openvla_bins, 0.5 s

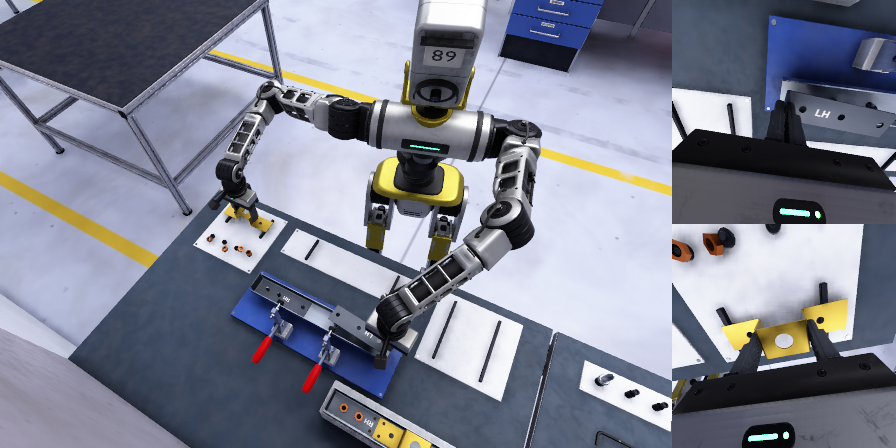R -297 -34 1293, 5 56 82, -88 -37 31, 60. L 130 298 965, 5 57 82, -82 -44 36, 3. Base. Camera 1067, -5 -57 -82

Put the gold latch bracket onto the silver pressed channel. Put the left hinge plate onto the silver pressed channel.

128 128 128 128 128 128 115 127 133 134 127 118 114 1 128 128 128
